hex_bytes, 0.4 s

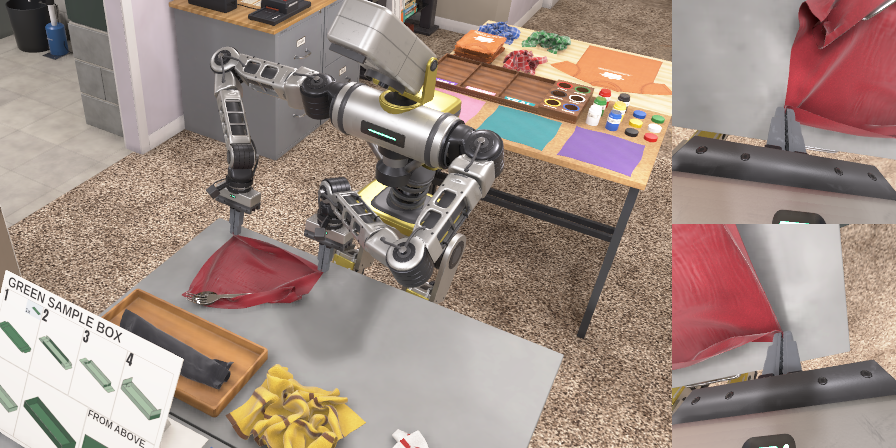R -211 1104 1454, -9 99 -14, -86 0 52, 2. L 23 1105 1319, -9 99 -15, -86 0 51, 2. Base. Camera 1952, 3 59 80, 100 -5 0

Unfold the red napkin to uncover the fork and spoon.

78F7FB830800800800FFF7947FA830800800800FA0800800800
